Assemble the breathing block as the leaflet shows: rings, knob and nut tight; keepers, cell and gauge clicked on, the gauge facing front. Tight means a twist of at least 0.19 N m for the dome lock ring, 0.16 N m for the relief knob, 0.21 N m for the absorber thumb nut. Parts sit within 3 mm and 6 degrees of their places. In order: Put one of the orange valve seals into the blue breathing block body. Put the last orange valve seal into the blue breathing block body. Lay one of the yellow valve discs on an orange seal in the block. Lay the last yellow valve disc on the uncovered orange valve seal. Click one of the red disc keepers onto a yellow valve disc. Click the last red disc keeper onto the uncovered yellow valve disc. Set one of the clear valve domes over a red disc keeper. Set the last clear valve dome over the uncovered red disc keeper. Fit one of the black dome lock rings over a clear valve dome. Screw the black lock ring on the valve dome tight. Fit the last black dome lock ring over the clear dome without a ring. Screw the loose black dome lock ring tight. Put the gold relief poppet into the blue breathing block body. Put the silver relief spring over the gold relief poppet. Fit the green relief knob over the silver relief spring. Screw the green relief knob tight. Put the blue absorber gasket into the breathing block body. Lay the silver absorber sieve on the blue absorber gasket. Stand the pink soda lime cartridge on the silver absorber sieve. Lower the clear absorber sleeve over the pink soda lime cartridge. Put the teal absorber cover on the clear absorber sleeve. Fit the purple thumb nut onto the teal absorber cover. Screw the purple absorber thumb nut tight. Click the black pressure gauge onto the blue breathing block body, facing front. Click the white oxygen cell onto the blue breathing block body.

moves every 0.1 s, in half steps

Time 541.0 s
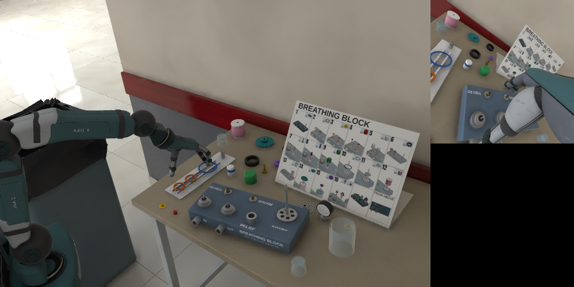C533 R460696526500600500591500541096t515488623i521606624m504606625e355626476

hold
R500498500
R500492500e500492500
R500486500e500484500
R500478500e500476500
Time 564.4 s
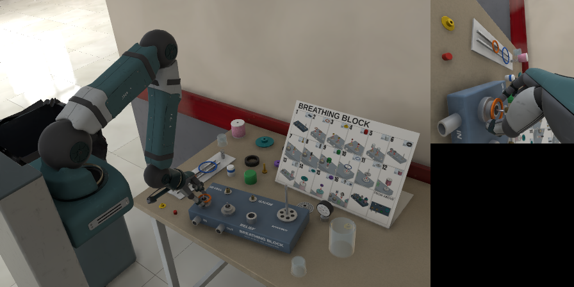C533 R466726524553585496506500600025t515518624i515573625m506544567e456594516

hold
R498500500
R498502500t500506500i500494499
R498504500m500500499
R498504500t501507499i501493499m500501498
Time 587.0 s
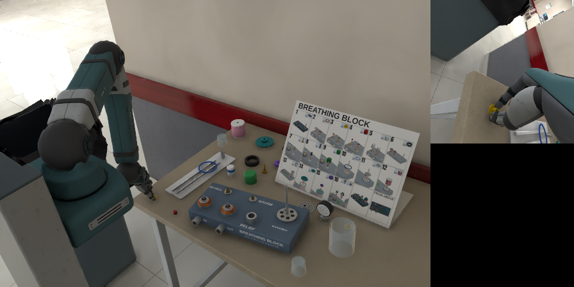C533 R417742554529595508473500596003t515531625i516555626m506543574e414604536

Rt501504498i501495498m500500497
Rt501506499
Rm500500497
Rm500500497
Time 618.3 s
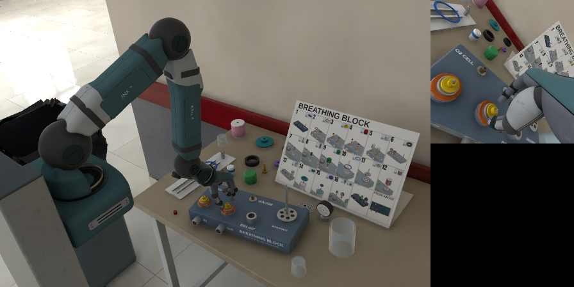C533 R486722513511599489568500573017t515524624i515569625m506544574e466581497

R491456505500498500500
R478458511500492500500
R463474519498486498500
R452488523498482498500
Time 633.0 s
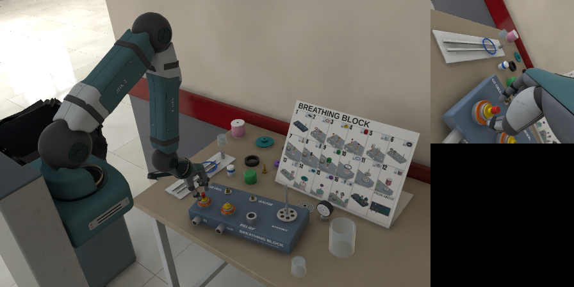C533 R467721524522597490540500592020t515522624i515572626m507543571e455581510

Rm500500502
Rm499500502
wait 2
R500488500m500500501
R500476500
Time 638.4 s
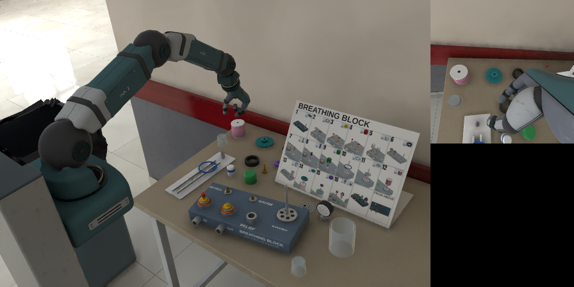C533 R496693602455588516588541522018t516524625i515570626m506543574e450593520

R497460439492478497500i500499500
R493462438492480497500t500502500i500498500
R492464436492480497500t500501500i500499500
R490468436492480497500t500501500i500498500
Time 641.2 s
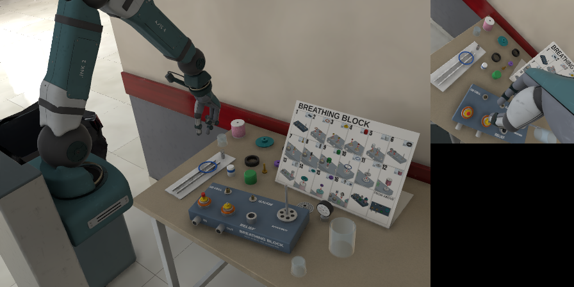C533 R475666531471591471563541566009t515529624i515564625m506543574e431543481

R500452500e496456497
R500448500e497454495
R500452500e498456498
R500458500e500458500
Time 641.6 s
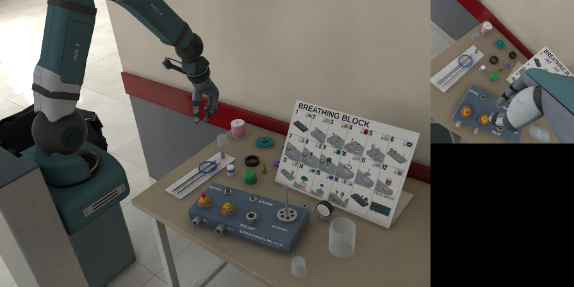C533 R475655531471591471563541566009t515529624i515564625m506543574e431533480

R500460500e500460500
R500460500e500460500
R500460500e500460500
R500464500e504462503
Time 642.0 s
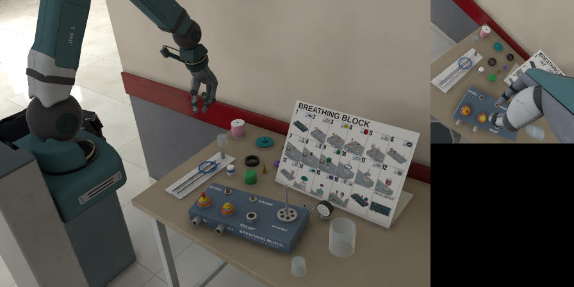C533 R475648531471591471563541566009t515529624i515564625m506543574e431524480

R502474500e507464507
hold
hold
hold
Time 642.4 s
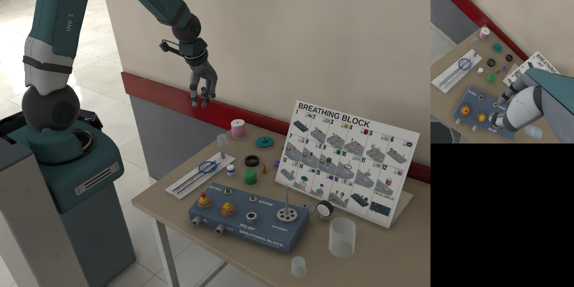C533 R475644531471591471563541566009t515529624i515564625m506543574e432520482

hold
hold
B500500499
B501500495
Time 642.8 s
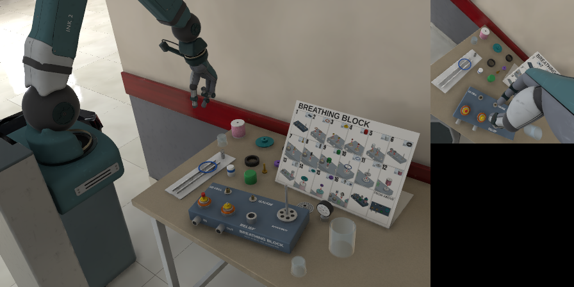C533 R475644531471591471564541566009t515529624i515564625m506543574e432520481

B503500486
B506500476
R502500500 B508500466
B510500457
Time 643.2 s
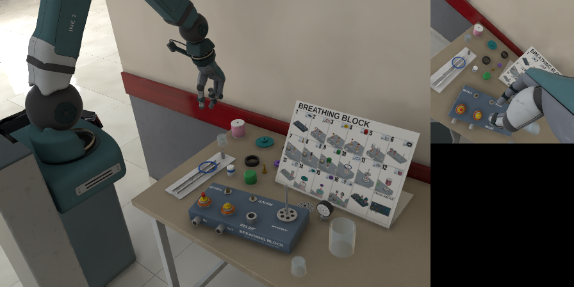C533 R480643529470591472567541562009t515529624i515564625m506543574e436520480

B512499449
R500500498 B514499442
R502500498 B515499436
B517499430
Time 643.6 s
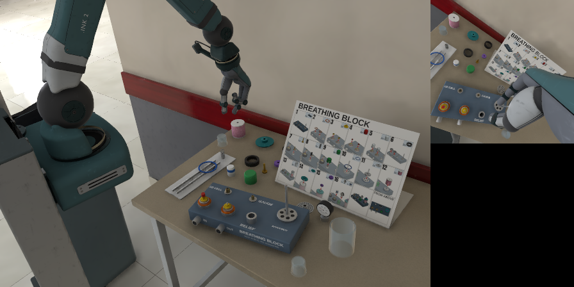C533 R499644516465591478577541549009t515529624i515564625m506543574e446520477

B518499425
B519499422
B519499419
R500500498 B519498417
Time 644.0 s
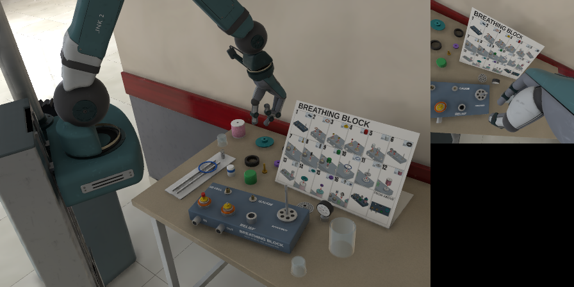C533 R519643495461591487586541530009t515529624i515564625m506543574e458520470

B519498416
B520498419
B519498421
B518499424
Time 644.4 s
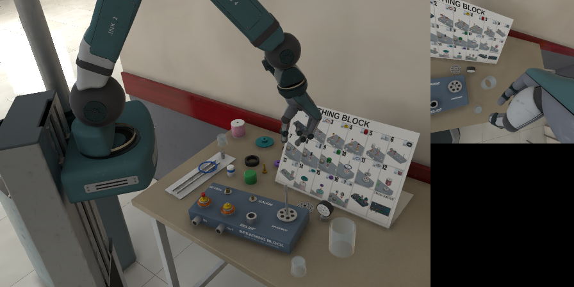C533 R533643472459591495591541511009t515529624i515564625m506543574e469520459

B517499429
B516499434
B514499440
B513499447
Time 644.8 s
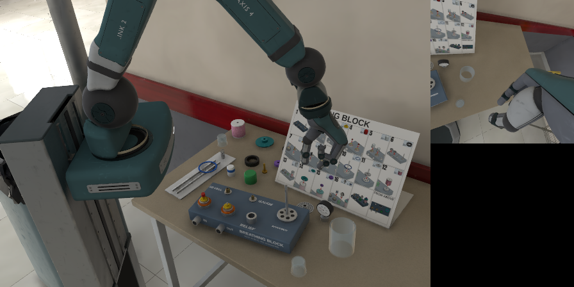C533 R542644444459591505591541490009t515529624i515564625m506543574e476520448

B511499455
B508499464
R500498502 B506499473
B504500482
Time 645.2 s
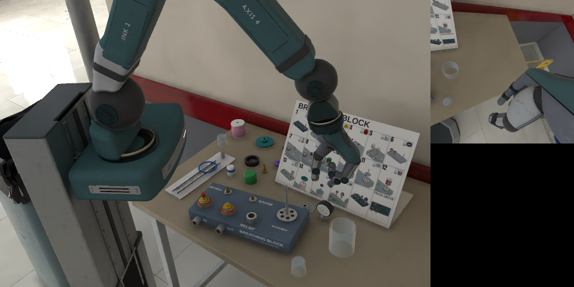C533 R544643430460591509589541480009t515529624i515564625m506543574e479520442

B502500492
R500500502 B501500501
B503500511
B505500521
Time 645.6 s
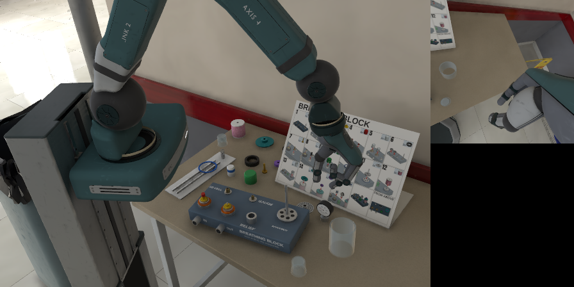C533 R545643430460591509589541480009t515529624i515564625m506543574e480520441

B507500531
B509500540
R500500502 B511500549
B513500557
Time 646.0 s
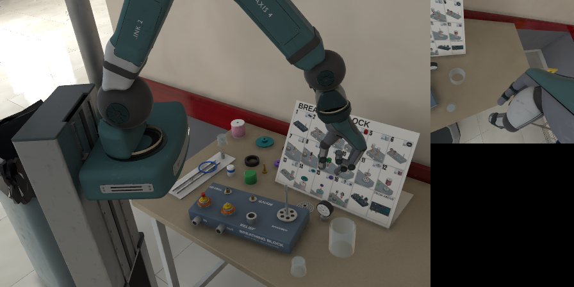C533 R551643443459591505591541490009t515529624i515564625m506543574e484520447

B515500563
B517501570
B517501575
R500500502 B518501579
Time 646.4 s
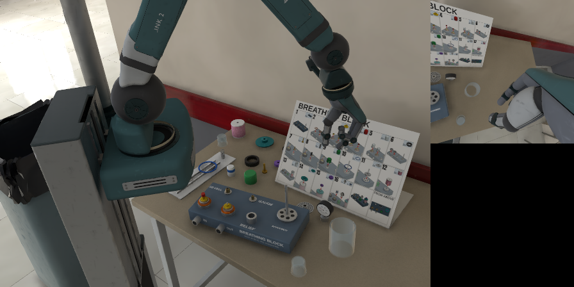C533 R557643467459591497591541508009t515529624i515564625m506543574e491520458

B519501582
B520501585
B520501585
B520501585
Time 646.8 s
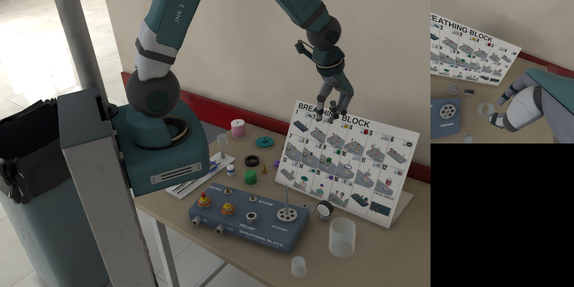C533 R558643493461591488587541527009t515529624i515564625m506543574e496520472

B519501583
B518501581
B518501577
B517501572
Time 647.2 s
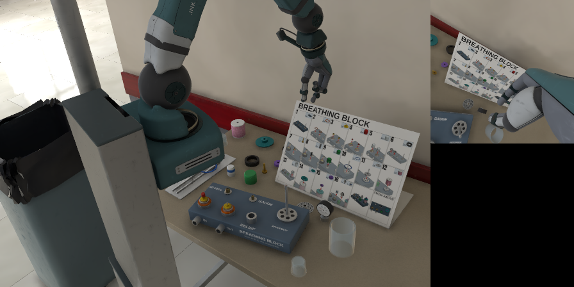C533 R553643523465591479579541546009t515529624i515564625m506543574e498520487

B515501566
B513501559
B512501550
B510501541
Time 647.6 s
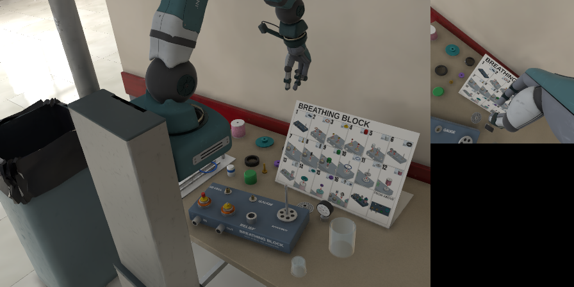C533 R543643546469591473568541561009t515529624i515564625m506543574e497520498

B508501532
R502500498 B506500522
B503500512
hold
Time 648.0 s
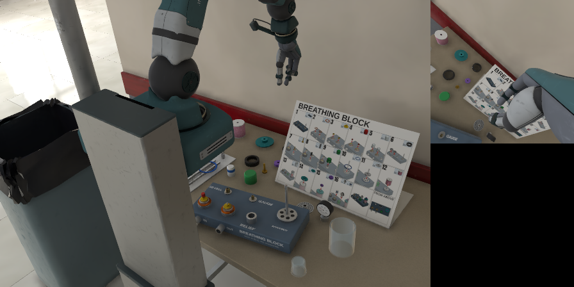C533 R539644554472591470563541566009t515529624i515564625m506543574e496520503

hold
hold
R500500500
hold
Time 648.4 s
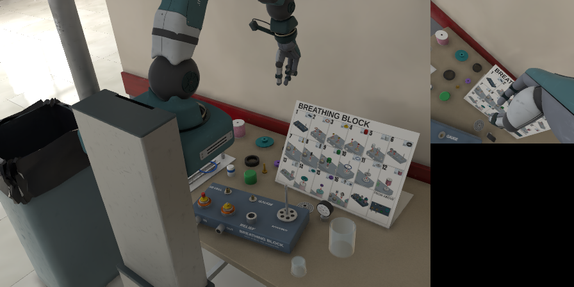C533 R538643554472591471563541566009t515529624i515564625m506543574e496520503

hold
B503500500
B513500499
B529500499
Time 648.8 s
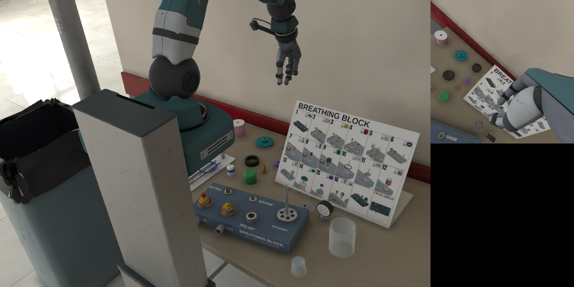C533 R540643554472591471563541566009t515529624i515564625m506543574e497520504

B543500499
B549500499
B547500498
B537500498
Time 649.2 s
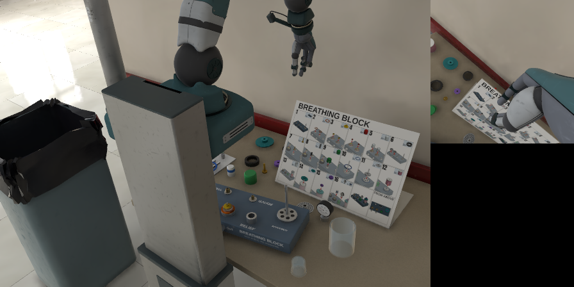C533 R554644569471591471563541565009t515529624i515564625m506543574e510520518

B522500499
hold
hold
hold
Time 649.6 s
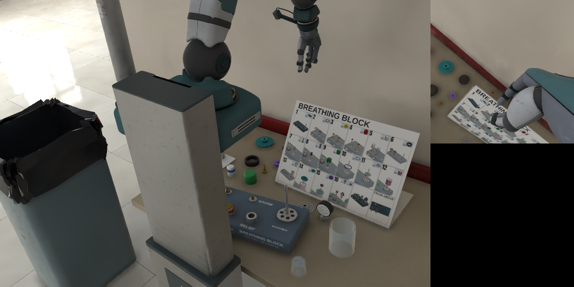C533 R557643573471591471564541565009t515529624i515564625m506543574e514520523

hold
hold
hold
hold
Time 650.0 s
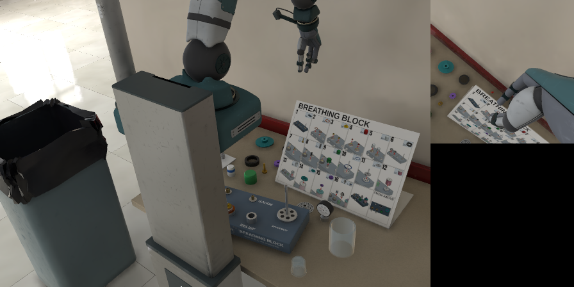C533 R557644573471591471564541565009t515529624i515564625m506543574e514520522

R510502502500496498500
R523506506498492498500
R538508506t500504499i501497499m500500499
R548510505498496500500t500503500i500497500m500501500
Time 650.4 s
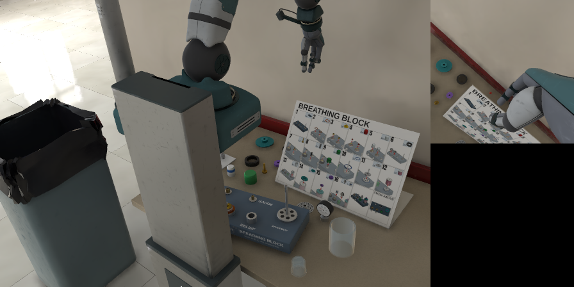C533 R562644573473591469562541567009t515530624i515564625m506543574e517522524

R552512506498498498500i500498500m500500499
R554512506t500502501i500499501m500500501
R554512506t500502500i500499500m500499500
R553512508498498498500t500506498i501494498m500500498
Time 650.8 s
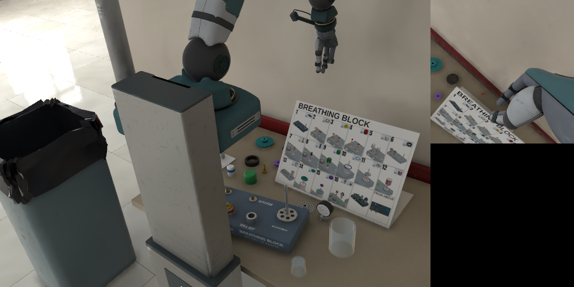C533 R573647575474591468562541567004t515533625i516562625m506543574e524526527

R553512508t500502500i500499500m500501500
R554514506t500504499i500496499m500500499
R552516506t500500501i500500501m500500502
R549518508500500498500t500501500m500500501
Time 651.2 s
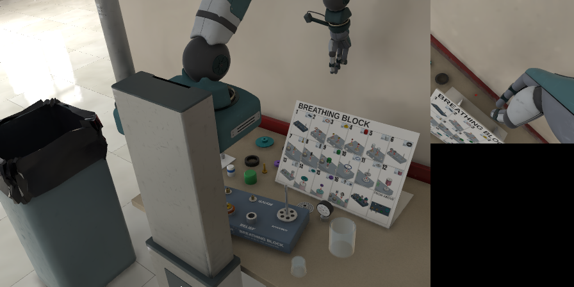C533 R583650577475591467561541568000t516537624i516558625m506544573e531532530

R547522507t500504499i500497499m500500499
R543528507t499504500i500497500m500500501
R534536505500498498500i500497501
R524542504m500500501
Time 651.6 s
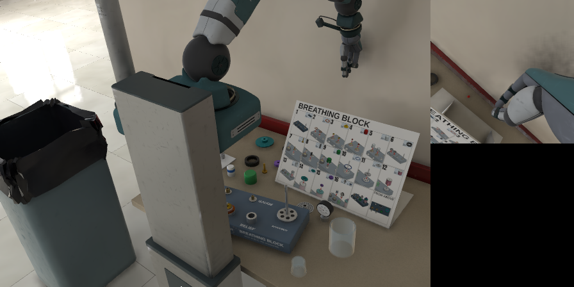C533 R593656579476591466561541568000t515540624i516556625m506543574e537539533

R512528502t500503500i500496500
R502510500t501500500
Rt501504499i501494498m500500498
R498500498500500500500t501508497i502491496m500500497
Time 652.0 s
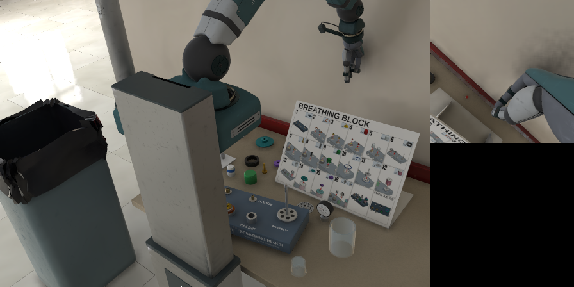C533 R595660579476591466561541568000t515541624i516554626m506544574e539542534

Rt501509497i502491497m500500497
R502506500m500500497
R502510500m500500497
R500510500m500500497
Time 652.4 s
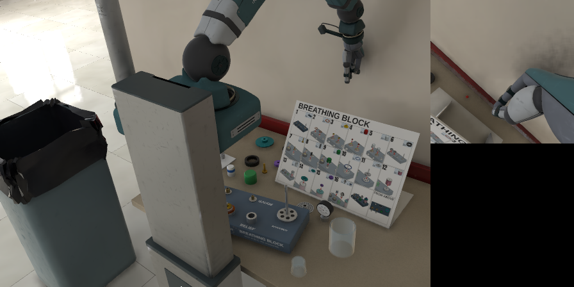C533 R595661579476591466561541568000t515542624i517552625m506544570e540542535

R500510500m500500497
R500512500m500500497
R502512500m500500497
R502512500m500500497
